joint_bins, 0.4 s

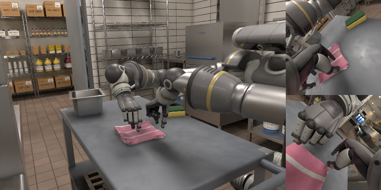R joints 123 43 -68 75 116 -82 -59, 767 -172 922, 0 9 -100, 0 100 9, 12, tips 13 22 104, 13 57 105, 5 36 62, -8 34 55, -18 33 50. L joints 131 10 -83 85 101 -57 -18, 672 -172 916, 0 -7 -100, 0 100 -7, 13, tips 13 -22 105, 13 -57 105, 5 -37 62, -8 -34 55, -18 -32 50. Torso joints 79. Camera 1069 449 1201, -46 -85 -24, -87 48 -4

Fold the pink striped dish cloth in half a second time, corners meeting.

121 157 133 131 143 118 106 39 128 128 128 128 128 128 128 128 128 128 128 128 128 128 128 122 132 130 137 124 139 130 40 128 128 128 128 128 128 128 128 128 128 128 128 128 128 128 128
